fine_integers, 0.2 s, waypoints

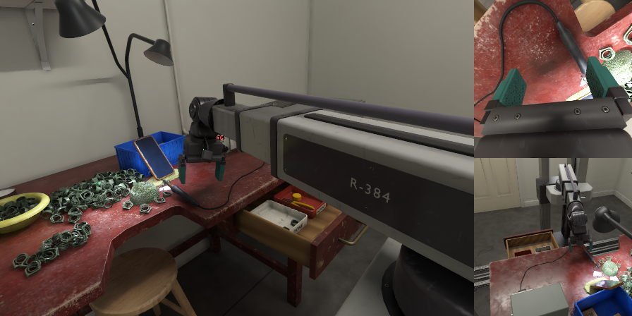R 637 -120 826, 9 15 -98, 38 91 17, 94. Camera 72 287 1147, 66 -65 -37, -71 -70 -6
63691,-11956,82564,6105,30131,2530,9400

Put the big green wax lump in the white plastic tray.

65953,-10087,83123,10800,28543,4780,9400
